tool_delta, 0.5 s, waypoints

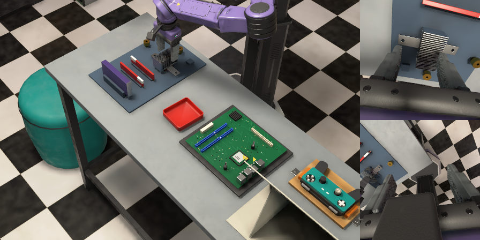R -257 992 1628, 0 100 0, -27 0 96, 94. L -46 1228 1355, 0 100 -1, -68 0 74, 63. Base. Camera 1325, 0 76 64, 100 0 0

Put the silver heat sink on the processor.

R500500500 L495522505499500502500 B500500501
